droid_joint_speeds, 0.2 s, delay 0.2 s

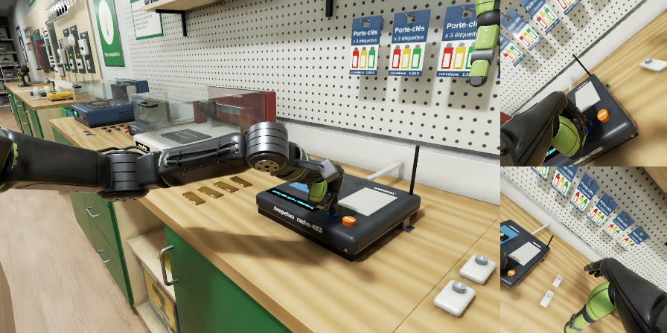R joints 129 29 -106 80 -86 75 -129, 575 -133 1224, 0 0 -100, 100 0 0, 96, tips 15 -12 123, 21 106 124, 4 106 125, -13 107 122, -28 104 102. L joints 58 28 -60 98 19 -77 58, 607 101 952, 27 0 -96, -96 0 -27, 0, tips 21 -44 80, 17 -47 124, 6 -43 74, -10 -40 66, -22 -39 60. Torso joints 428. Camera 134 -243 1255, 58 74 -34, 77 -63 -4

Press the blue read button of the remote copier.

[0.00, 0.00, 0.00, -0.01, 0.00, 0.00, 0.00, 0.00, 0.000, 0.000, 0.000, 0.000, 0.000, 0.000, 0.000, 0.000, 0.000, 0.000, 0.000, 0.000, 0.000, 0.000, 0.000, -0.01, 0.00, -0.01, -0.02, -0.01, 0.02, 0.00, 1.00, 0.000, 0.000, 0.000, 0.001, -0.006, 0.000, 0.000, 0.000, 0.000, 0.000, 0.000, 0.000, 0.000, 0.000, 0.000, 0.000]
